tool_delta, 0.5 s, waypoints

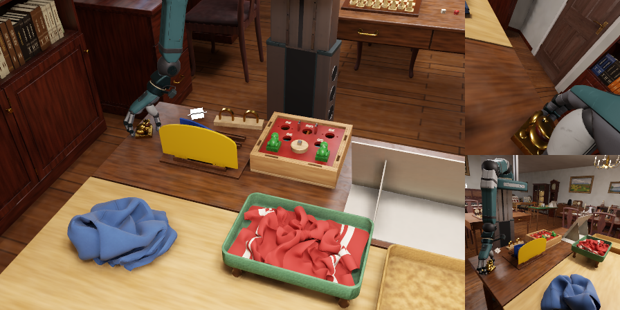R -341 955 1363, 3 99 -13, -97 0 -25, 70, tips 15 4 124, 21 90 126, 4 90 125. Base. Camera 972, -3 62 78, 100 5 0

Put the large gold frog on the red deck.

R500499501501500500487t500511500i500499500m500495500 B500500500
